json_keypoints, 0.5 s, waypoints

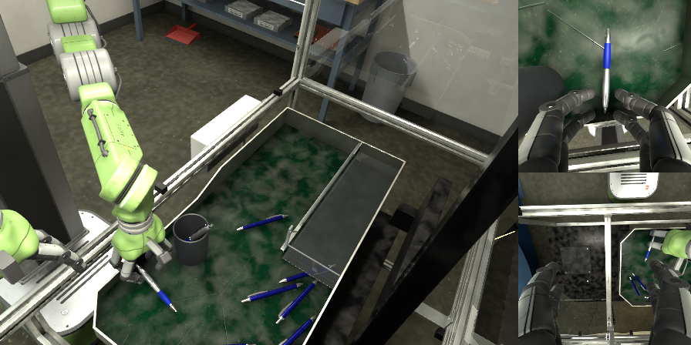R 573 -276 1108, 0 0 -100, 0 100 0, 126, tips 18 -74 147, 18 74 147, -18 74 147, -18 -74 147. L 546 -67 877, 0 0 -100, -20 -98 0, 28, tips 18 22 147, 18 -22 147, -18 -22 147, -18 22 146. Camera 906 -329 1593, -32 63 -71, 83 54 11
{"right": {"points": [572.7, -276.3, 1228.0, 572.5, -349.2, 1107.9, 572.6, -203.1, 1108.0], "thumb": [18.4, -73.8, 146.7], "index": [18.4, 73.6, 146.7], "middle": [-18.4, 73.6, 146.7], "ring": [-18.4, -73.6, 146.7]}, "left": {"points": [546.1, -66.2, 996.7, 541.1, -90.0, 876.8, 550.8, -43.1, 876.7], "thumb": [18.4, 21.9, 146.6], "index": [18.4, -22.0, 146.6], "middle": [-18.4, -21.9, 146.7], "ring": [-18.4, 21.5, 146.4]}}

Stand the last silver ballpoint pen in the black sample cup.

{"right": {"points": [572.9, -276.3, 1227.8, 572.6, -349.3, 1107.8, 572.6, -203.2, 1107.8]}, "left": {"points": [545.7, -67.6, 968.3, 540.8, -91.4, 848.4, 550.4, -44.6, 848.2], "thumb": [18.4, 22.3, 146.5], "middle": [-18.4, -21.5, 146.0], "ring": [-18.4, 21.4, 145.9]}}
